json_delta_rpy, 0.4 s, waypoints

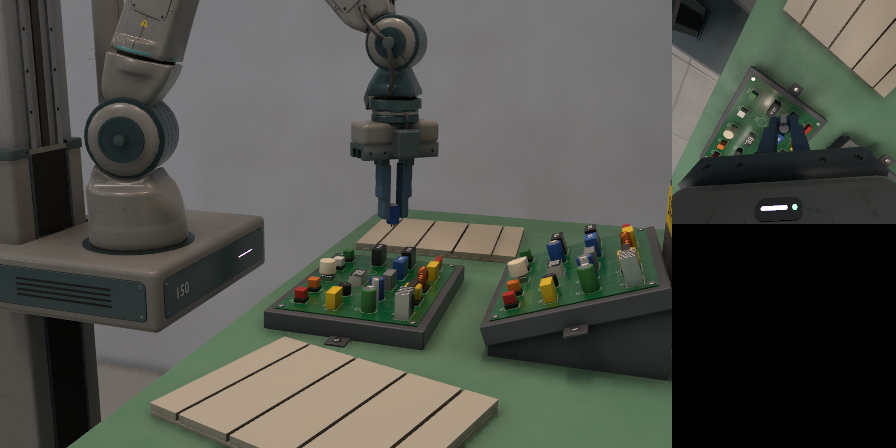R 445 40 101, 0 0 -100, 75 66 0, 16. Camera 699 -937 327, -32 92 -24, 94 33 1

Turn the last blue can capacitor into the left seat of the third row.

{"arm": {"position": {"x": -13.5, "y": -53.5, "z": -5.9}, "rotation": {"roll": -0.6, "pitch": 0.1, "yaw": -36.2}, "grip": 0.00}}
